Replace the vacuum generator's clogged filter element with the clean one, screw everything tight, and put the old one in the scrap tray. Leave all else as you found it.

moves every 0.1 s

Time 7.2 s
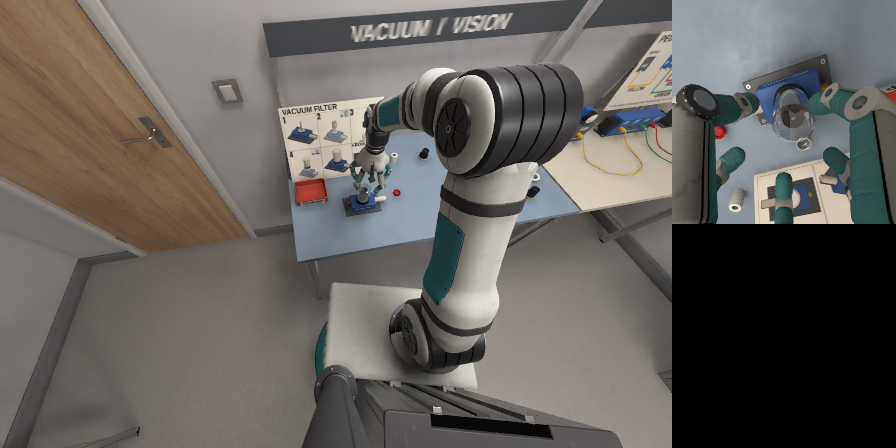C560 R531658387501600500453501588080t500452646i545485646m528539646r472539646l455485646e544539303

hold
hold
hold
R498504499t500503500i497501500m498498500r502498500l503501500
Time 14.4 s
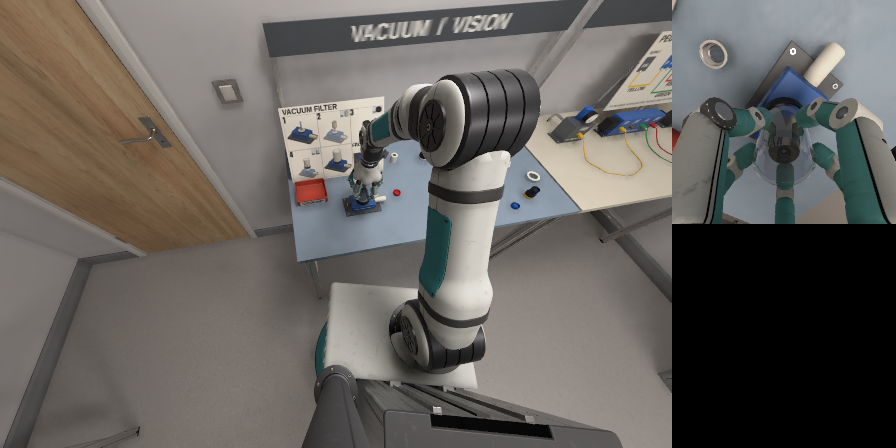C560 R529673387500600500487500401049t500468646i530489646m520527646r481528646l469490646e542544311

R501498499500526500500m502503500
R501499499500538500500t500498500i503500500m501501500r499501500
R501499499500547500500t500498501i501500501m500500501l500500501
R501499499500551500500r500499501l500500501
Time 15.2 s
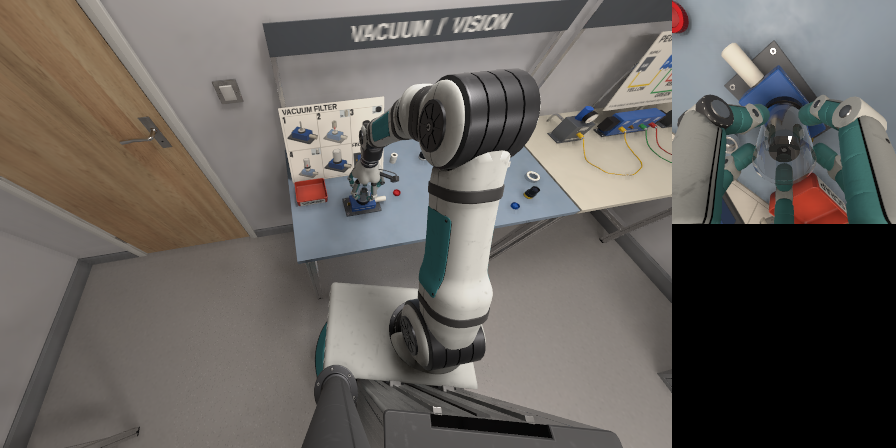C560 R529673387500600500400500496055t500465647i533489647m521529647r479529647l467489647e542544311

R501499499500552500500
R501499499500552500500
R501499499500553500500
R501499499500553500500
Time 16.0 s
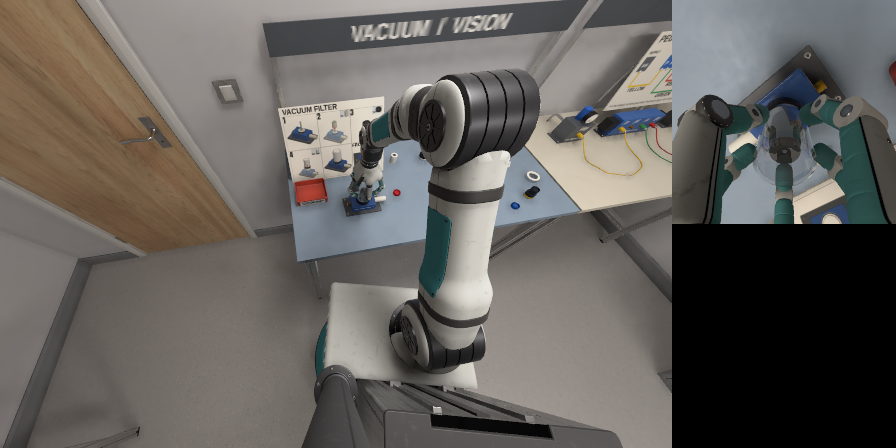C560 R529673387500600500497500600055t500465647i534489646m521529647r479529647l467489647e542544311

R501499499500552500500
R501499499500553500500
R501499499500553500500
R501499499500553500500
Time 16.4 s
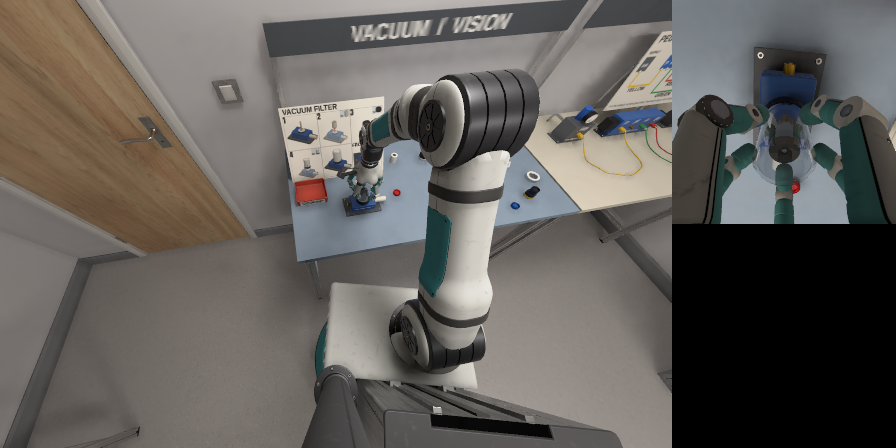C560 R529673387500600499569500573055t500465647i534489646m521529647r479529647l467489647e542544311

R501499499500553500500
R501499499501553500500
R500499499501552500500
R500499498500552500500
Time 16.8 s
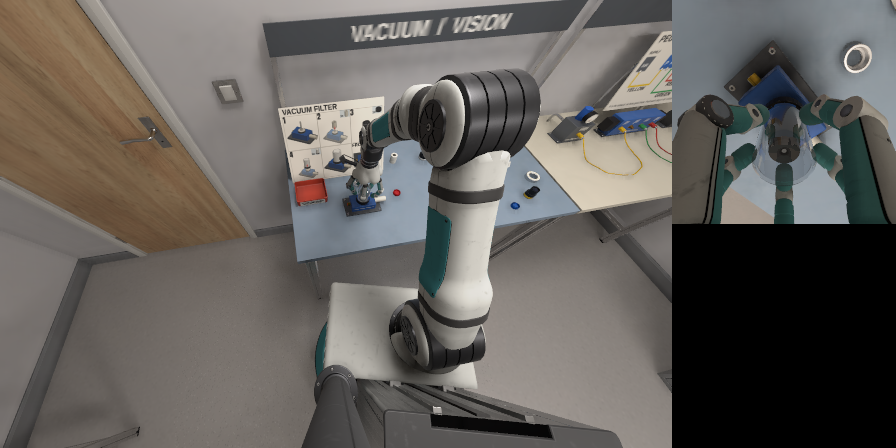C560 R529673387500600500600500503055t500465647i534489646m521529647r479529647l467489647e542544311

R501499499500553500500
R501499499500553500500
R501499499500553500500
R501499499500553500500
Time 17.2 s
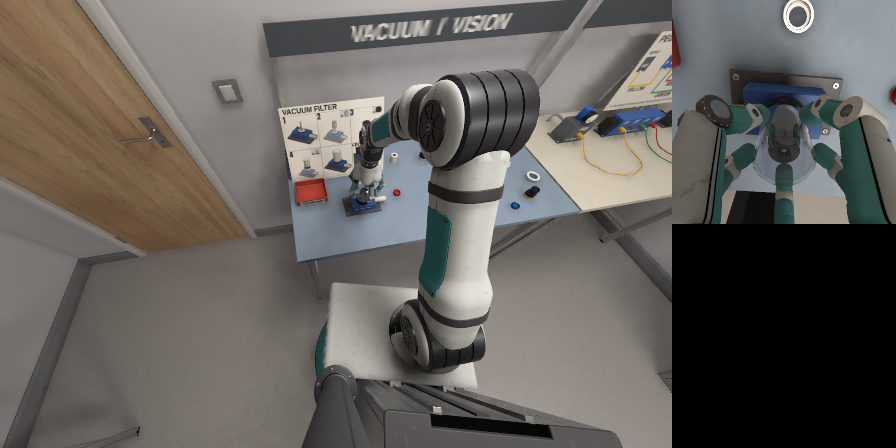C560 R529673387500600500572500430055t500465647i534489646m521529647r479529647l467489647e542544311

R501499499500551500500
R501499499500535500500
R501499499501514500500
hold
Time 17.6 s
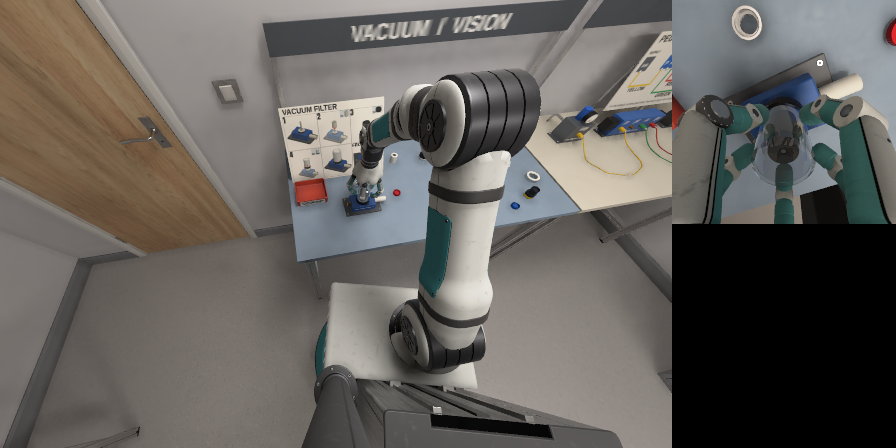C560 R529673387500600500538500407055t500465647i534489646m521529647r479529647l467489647e542544311

R501499498500500500500
hold
Rt500502500i499500500m499499500r501499500l501500500
R500499499500499500500t500505500i496501500m497496500r503496500l504501500
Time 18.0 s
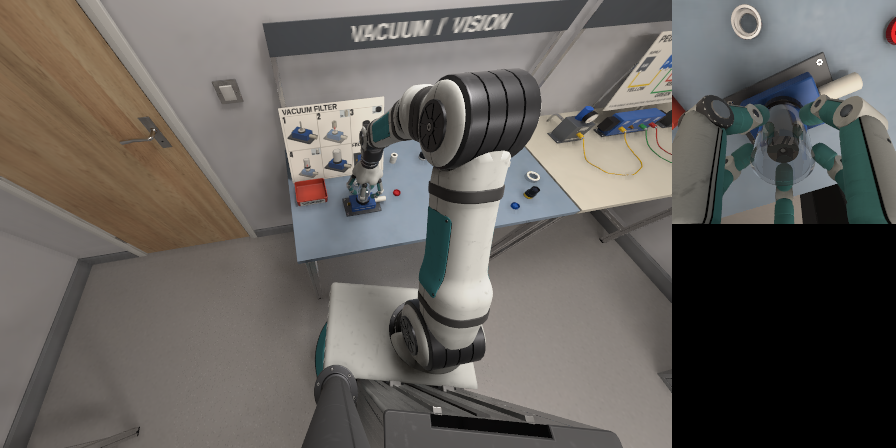C560 R529673387500600500538500407053t500466647i533489646m521528647r480528647l467489647e542544311

Rt500506500i495501500l505501500
R501499499500499500500t500503500m497496500r503496500l505501500
R501499499500498500500t500500499i500500499m497496500r503496500l505502500
R501499499500497500500t500504499i497501499m498497499r502497499l503501499
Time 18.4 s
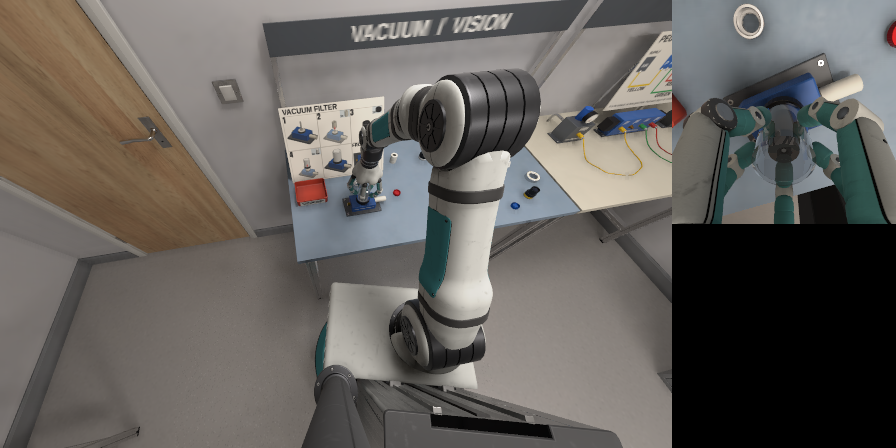C560 R529673387500600500540500408047t500468647i532490647m518525647r482525647l470490647e542544311

R501499499500495500500t500512495i486504494m492489494r508489494l513505494
R501499499500486500500t500520491i476507489m487481488r513482488l522508488
R501499499500475500500t500522489i473508486m484478485r516478485l527509485
R501498499500462500500t500521490
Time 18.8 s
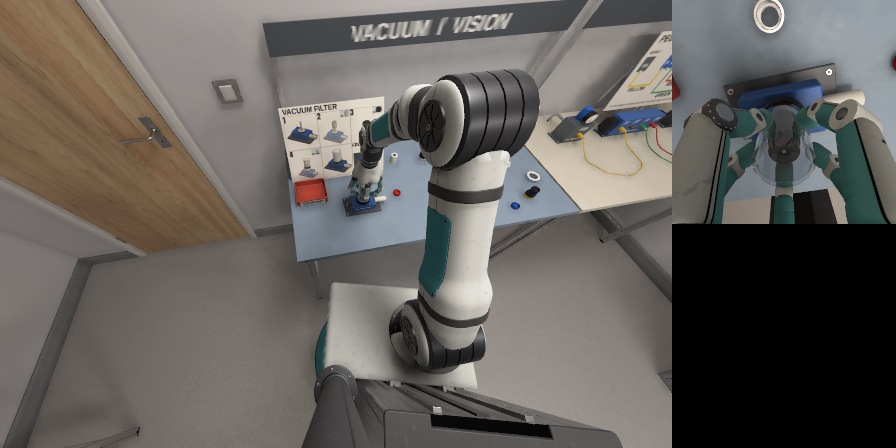C560 R529673387500600500564500423043t500470646i529490646m517524646r483524646l472490646e542544311

R501498499500452500500m485478486l525509486
R501498499500448501500r515479486
R501498498500448501500
R501498498500448500500
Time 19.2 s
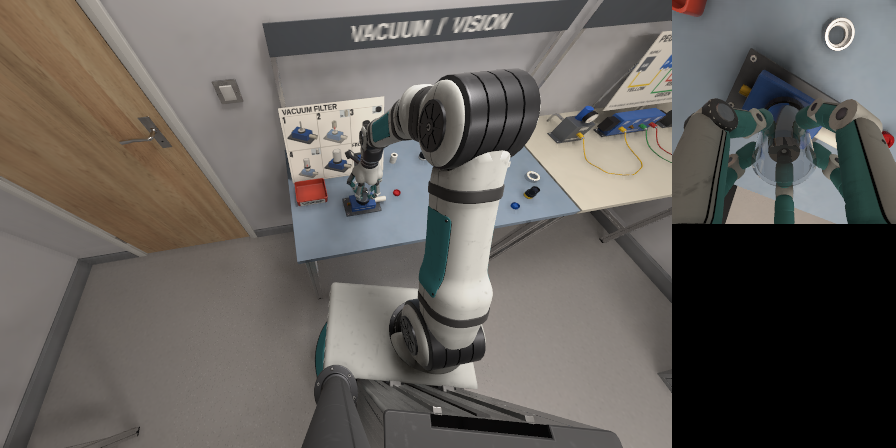C560 R529673387500600500599500488043t500470646i529490646m517524646r483524646l472490646e542544311

R501498499500447500500
R501498499500447500500
R501498498500447500500
R501498498500447500500
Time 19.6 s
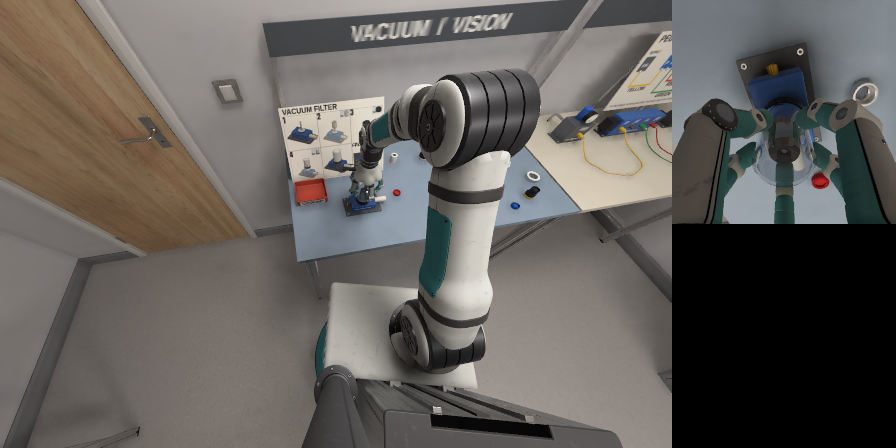C560 R529673387500600500578500563043t500470646i529490646m517524646r483524646l472490646e542544311

R501498498500447500500
R501498498499447500500
R501498498499447500500
R501498498500447500500m486477486r514478486
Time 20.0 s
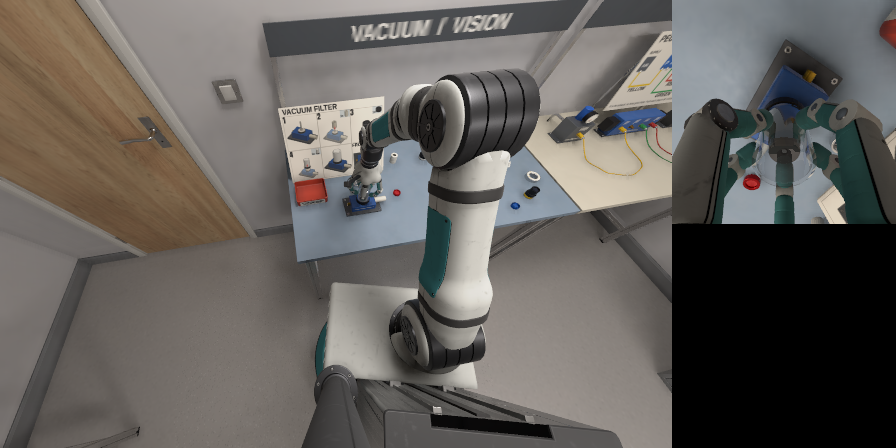C560 R529673387500600500510500599043t500470646i529491646m517524646r483524646l472491646e542544311

R501498498500447500500
R501498498500447500500
R501498498499447500500
R501498498500448500500
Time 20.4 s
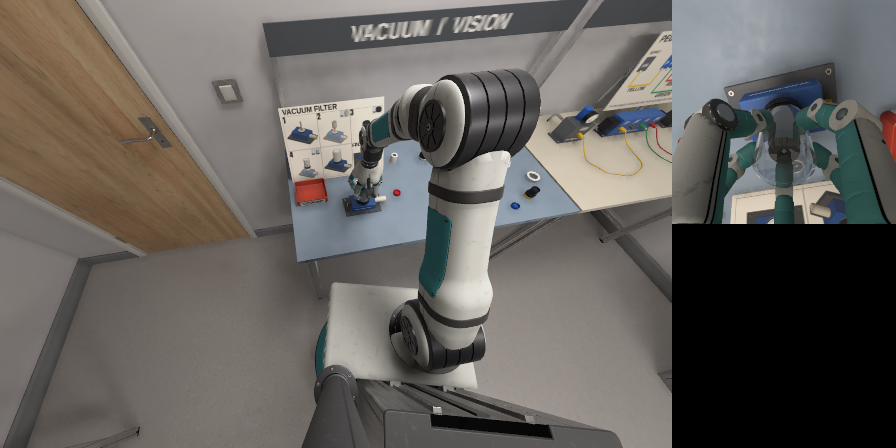C560 R529673387500600500436500577043t500470646i529491646m517524646r483524646l472491646e542544311

R501498498500448500500
R501498498500447500500
R501498498500447500500
R501498498500447500500
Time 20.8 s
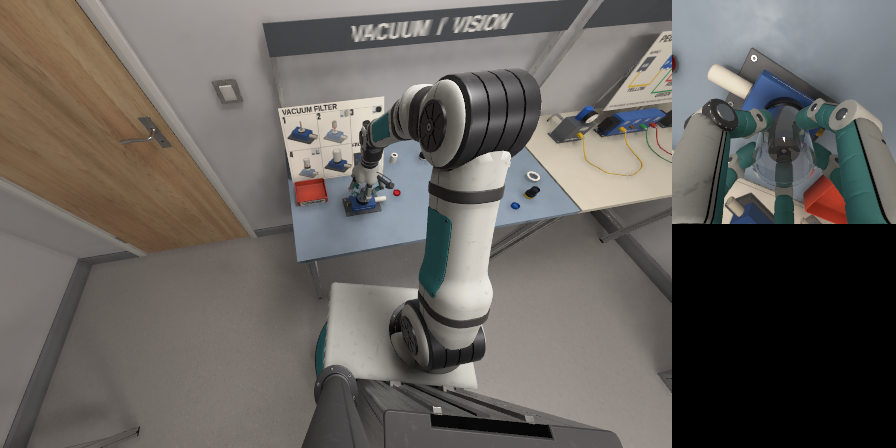C560 R529673387500600500400500509043t500470646i529491646m517524646r483524646l472490646e542544310

R501498498500447500500
R501498498500447500500
R501498498500447500500
R501498498500447500500t500520491i475508488m487476486r515478486l525510486
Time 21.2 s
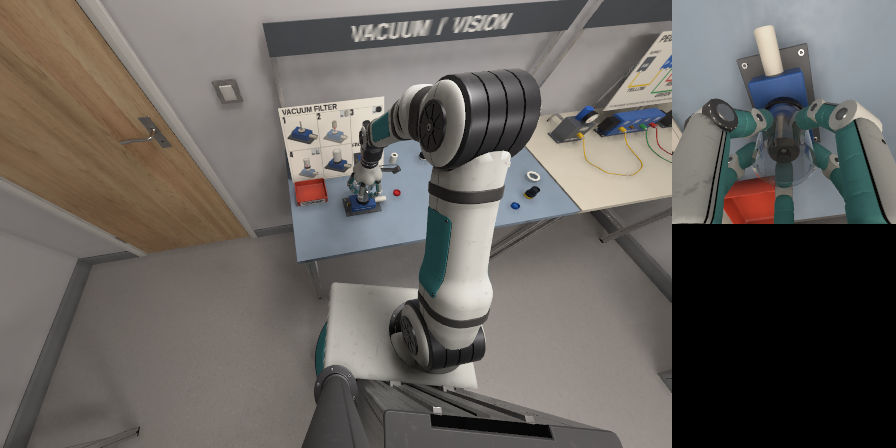C560 R529673387500600500424500436043t500470646i529491646m517524646r483524646l472490646e542544310

R501498498500447500500
R501498498500447500500
R501498498500449500500
R501498498500465500500
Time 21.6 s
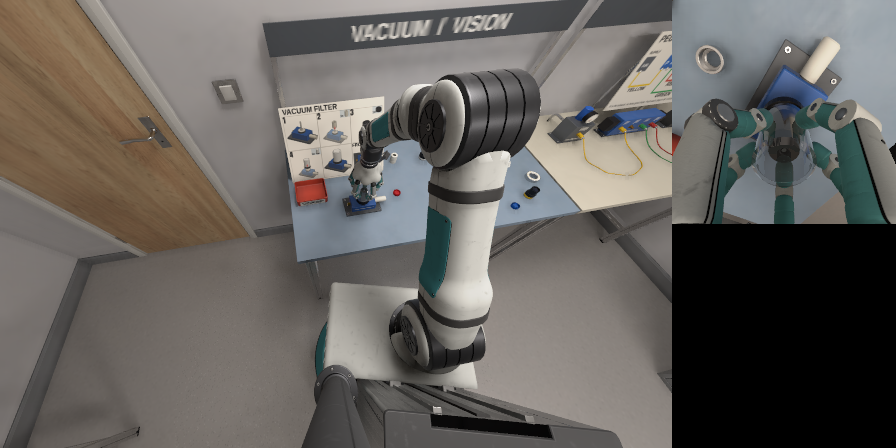C560 R529673387500600500488500401043t500470647i529490646m518524646r483524646l472490646e542544310

R501498498500486500500
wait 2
Rt500512495i484505493m492485493r509486493l516506493
Rt500502499i497501499m498497499r502497499l503501499
R502498498500502500500t500499500i501500500m500501500r500501500l499500500
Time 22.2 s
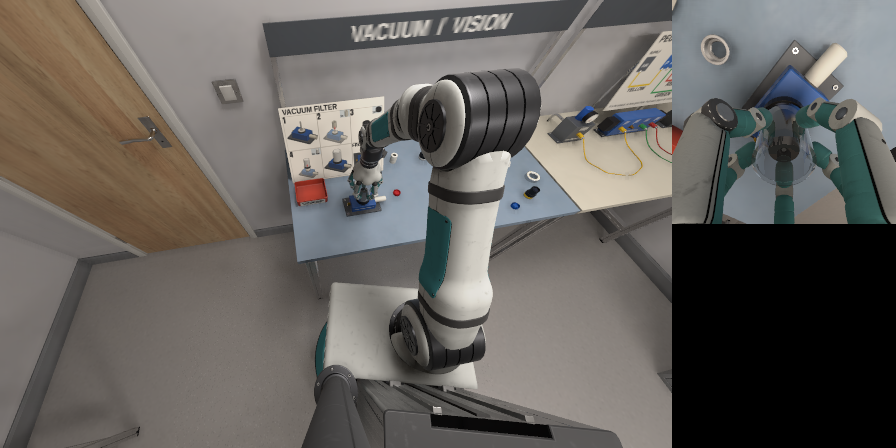C560 R529673387500600500493500400045t500469647i530490647m518524647r483524646l471490647e542544310

Rr500501500
R501499499500503500500t500500499m500501500r500501500
R501499499500507501500i501500500m501501500r500500499l500500499
R501499499500517501500t500497499i503500499m502503499r498502499l498499499
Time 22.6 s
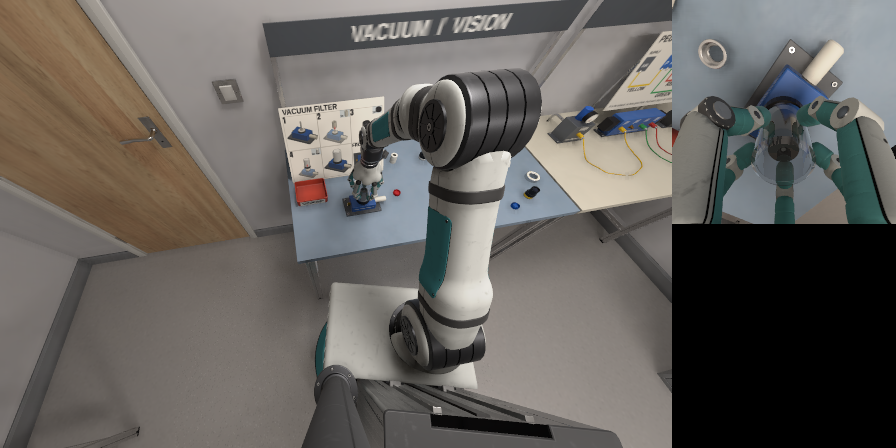C560 R529673387500600500485500401048t500467646i532489647m519526647r482526646l469490646e542544310

R501499499500528500500t500497500l497499500
R501499499500540500500i502500500r497502500l498499500
R501499499500548500500i500500501m501501500r499501500
R501499499500552500500
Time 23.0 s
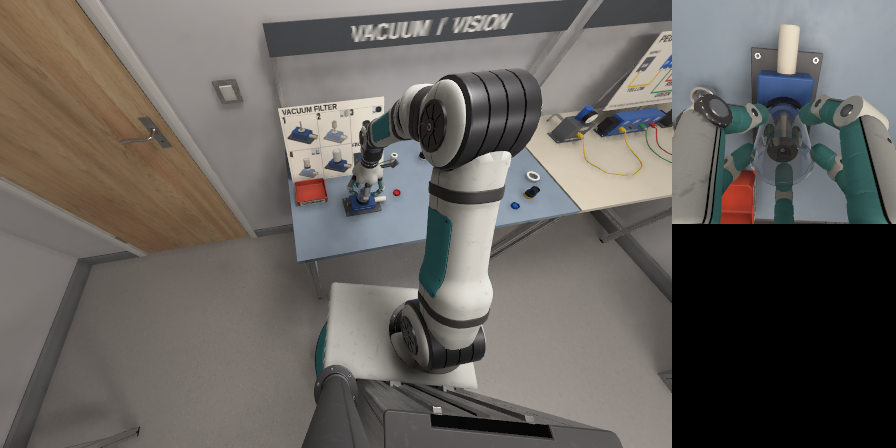C560 R529673387500600500430500429053t500465646i534489647m520528646r480528646l467489646e542544311

R501499499500553500500m500500501r500501501
R501499499500553500500r499501501
R501499499500553500500
R500499499500552500500i501500500
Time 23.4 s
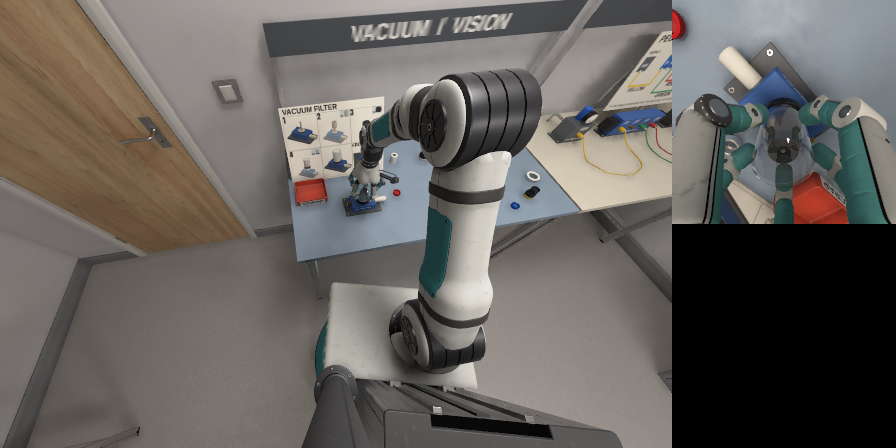C560 R529673387500600500400500500054t500465646i533489647m521528647r479529647l467489646e542544311

R500499499500552500500
R501499499500553500500
R501499499500553500500
R501499499500553500500
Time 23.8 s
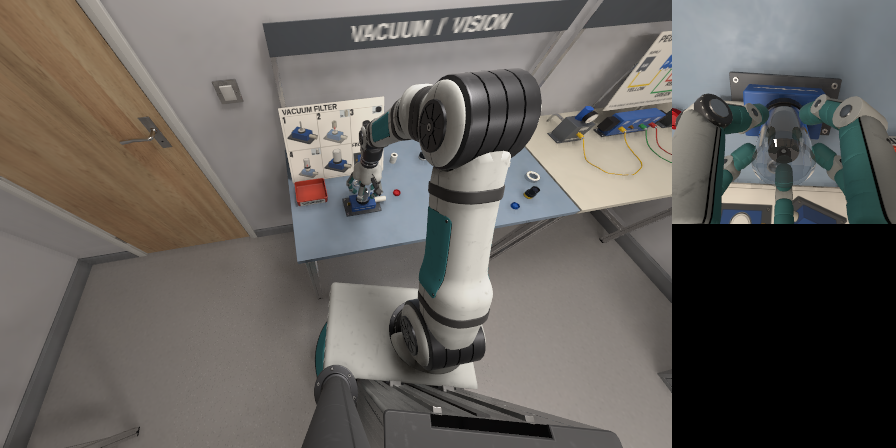C560 R529673387500600500429500571054t500465646i534489647m520528647r479529647l467489646e542544311

R501499499500552500500
R501499499500552500500
R501499499500553500500
R501499499500553500500
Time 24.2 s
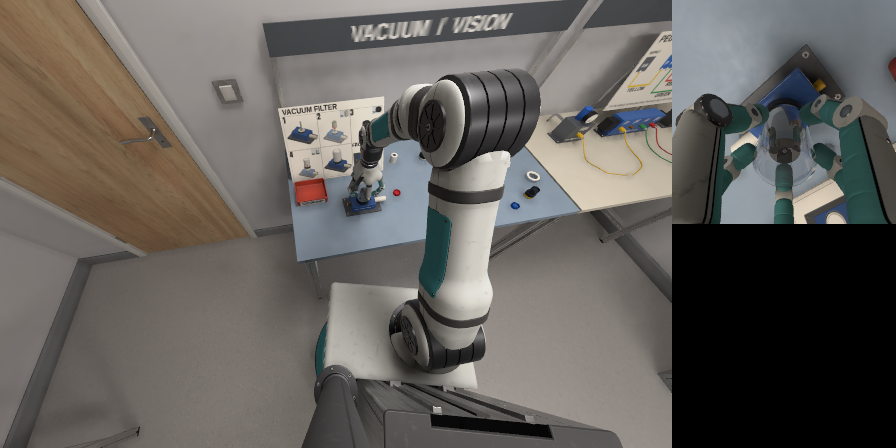C560 R529673387500600500501500600054t500465646i534489647m520528647r479529647l467489646e542544311

R501499499500553500500
R501499499500552500500
R501499499500552500500
R501498499501553500500
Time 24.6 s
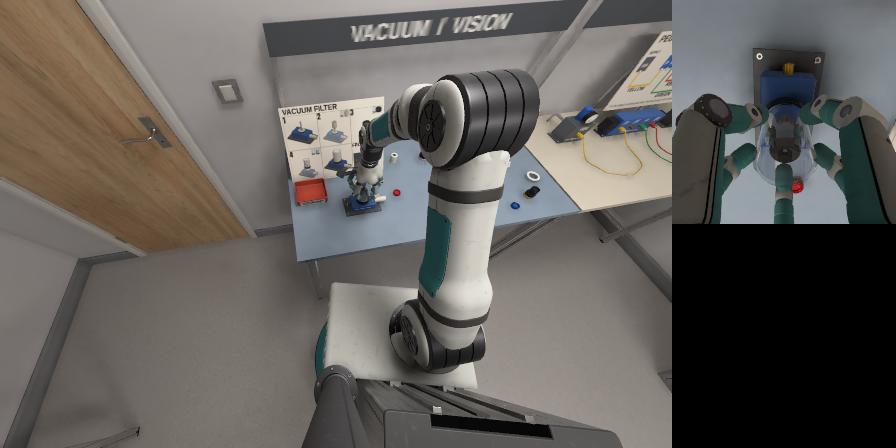C560 R529673387500600499571500570054t500465646i534489647m520528647r479529647l467489646e542544311

R501498499501553500500
R501499499500553500500
R501500499500553500500
R501499499500552500500
